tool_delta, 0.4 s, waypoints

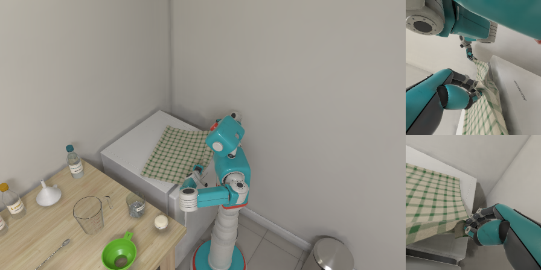R 148 1223 1462, -40 88 -25, -62 -5 79, 0, tips 11 28 80, 14 38 82, 3 39 82, -8 35 81, -18 36 72. L 50 1223 1097, 1 86 51, -37 48 -80, 0, tips 9 -29 80, 13 -38 83, 3 -34 82, -9 -32 80, -18 -33 72. Camera 1322, 4 66 75, 100 -5 0

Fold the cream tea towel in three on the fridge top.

R493496506500500500499t500504499i500496499m500499500r500501500 L506503507500500500501t501505501i501499500m500494501r500492501l499494501
